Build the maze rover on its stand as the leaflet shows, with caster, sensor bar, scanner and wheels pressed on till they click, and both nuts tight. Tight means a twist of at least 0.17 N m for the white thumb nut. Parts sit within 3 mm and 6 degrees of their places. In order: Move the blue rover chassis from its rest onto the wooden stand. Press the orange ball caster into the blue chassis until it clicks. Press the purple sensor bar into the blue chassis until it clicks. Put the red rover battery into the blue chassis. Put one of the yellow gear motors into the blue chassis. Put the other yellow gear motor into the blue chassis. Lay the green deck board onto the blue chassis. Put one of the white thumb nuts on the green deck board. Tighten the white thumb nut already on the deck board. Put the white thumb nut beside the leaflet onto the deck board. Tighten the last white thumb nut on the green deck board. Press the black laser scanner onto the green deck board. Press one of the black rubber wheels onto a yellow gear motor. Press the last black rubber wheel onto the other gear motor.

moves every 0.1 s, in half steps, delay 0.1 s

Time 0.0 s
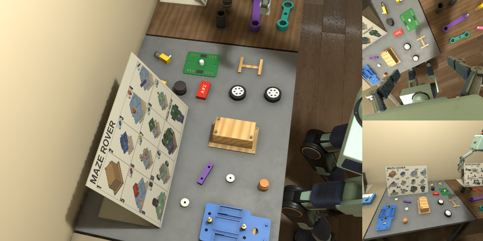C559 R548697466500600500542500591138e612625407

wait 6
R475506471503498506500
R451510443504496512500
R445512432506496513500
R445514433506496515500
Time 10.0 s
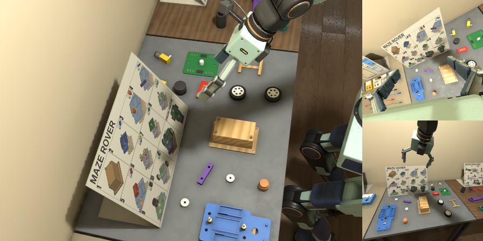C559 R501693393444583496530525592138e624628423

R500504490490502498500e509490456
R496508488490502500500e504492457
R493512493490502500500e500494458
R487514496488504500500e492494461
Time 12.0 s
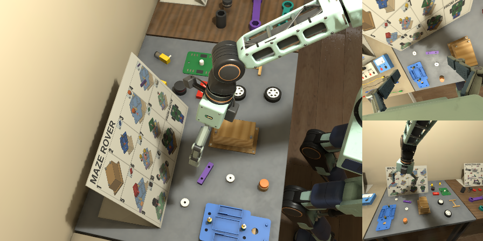C559 R497731364483597485536520591138e590631388

R523504412508486487500
R522504422510488488500
R524504430510490488500e485514458
R523502438509492491500
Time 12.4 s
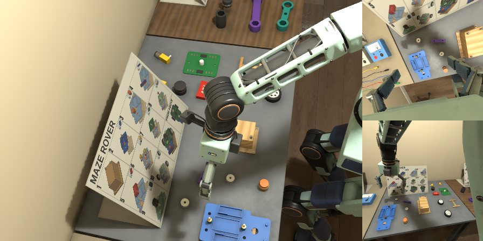C559 R503732346494599492529510595138e586634379

R522502448507492493500
R520502457507494495500
R517502463507496495500
R516500469506496497500
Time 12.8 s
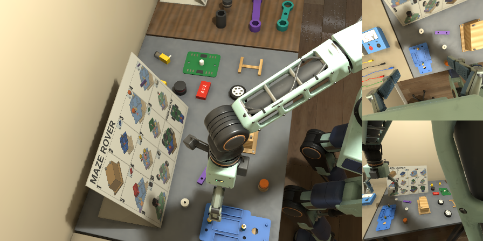C559 R507732337498600497526503597138e585636374

R513500478504496497500
R508500485
R503502493
R502500498
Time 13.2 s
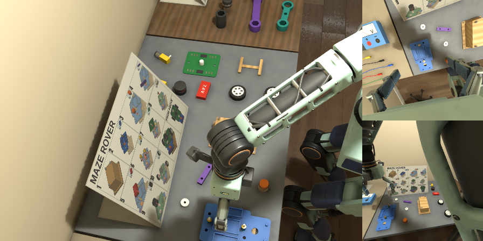C559 R509732332500600500524500597138e584637371

hold
hold
R500532498502500500497
R502566498502500500494
R503580495500498500500e487516480
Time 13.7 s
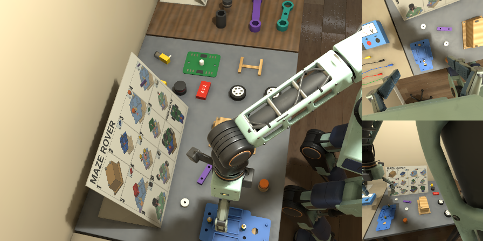C559 R509734332500600500524500597138e584638370

R504574497498498500497
R504572497
R503574495500500500497
R503576493
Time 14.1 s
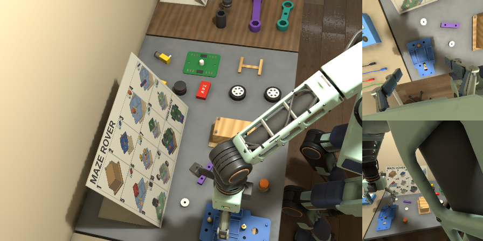C559 R510752331501600500523500597129e580642366

R503570493
R502542498
R502514500
hold
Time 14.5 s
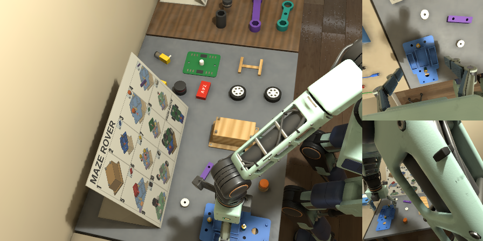C559 R510766330501600500523500597126e575646363

hold
R498520500
R498542500
R500550500
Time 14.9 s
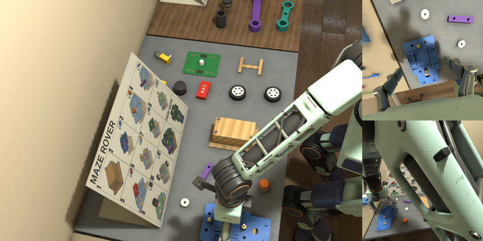C559 R510769330501600500523500597126e574648362

R500546502
R500536502
R502528500
R502522498
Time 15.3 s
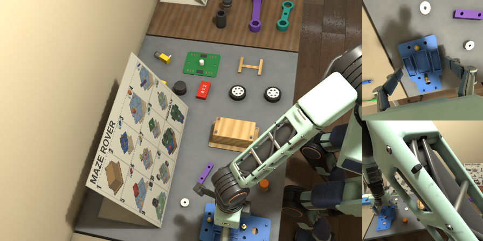C559 R510777330501600500523500597126e571651360

R502522500
hold
R500502500
hold
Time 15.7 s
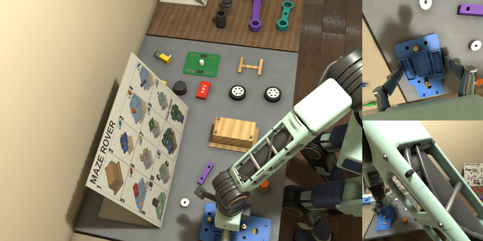C559 R511782330501600500523500597126e569653359

R500500500500500502475
hold
R500500500500500500500
hold
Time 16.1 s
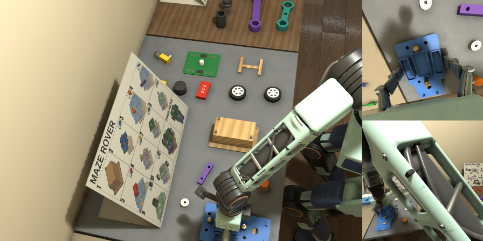C559 R511781330500600500523500597116e570652359

hold
hold
hold
hold
R500486500
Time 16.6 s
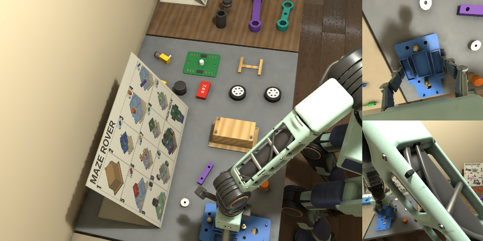C559 R511781330500600500523500597109e570652359

R500472500
R500464500
R501464504
R503456520
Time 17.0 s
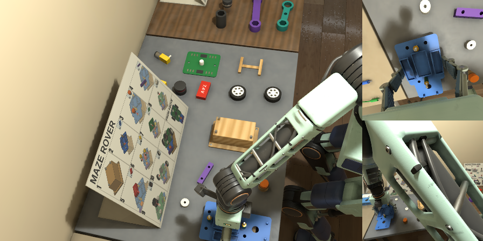C559 R511776330500600500523500597109e573649361

R504450538
R503448548
R504452550
R506468564
